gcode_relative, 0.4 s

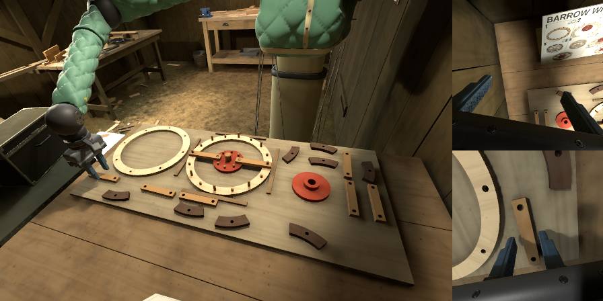R 817 -499 47, 0 0 -100, 99 12 0, 36. L 947 374 431, 20 2 -98, -24 -97 -7, 110. Camera 1092 141 531, -68 -36 -64, -40 91 -9

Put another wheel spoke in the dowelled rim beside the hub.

T1 G91 G1 X-0.5 Y0.4 Z-18.2
T2 G91 G1 X0.1 Y-0.2 Z0.0
